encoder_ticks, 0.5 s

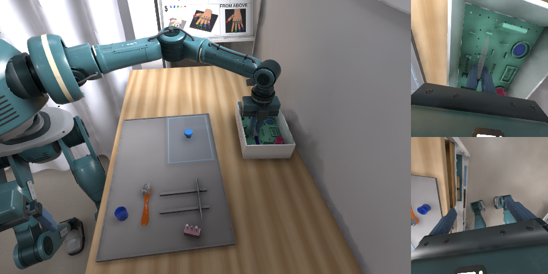R joints 88 5 -78 89 -92 102 -96, 413 54 92, 0 0 -100, 0 -100 0, 110. L joints -24 95 14 55 99 -85 121, 319 718 31, 0 0 -100, 43 90 0, 11. Torso joints 268. Base. Camera 737 307 565, -62 33 -72, 46 89 1
3054,2104,1160,3059,1003,3206,951,110,1779,3125,2212,2679,3175,1082,3427,11,268,0,0,2048

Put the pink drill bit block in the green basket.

3054,2104,1160,3059,1003,3206,951,110,1775,3128,2212,2677,3180,1085,3426,26,268,0,0,2048
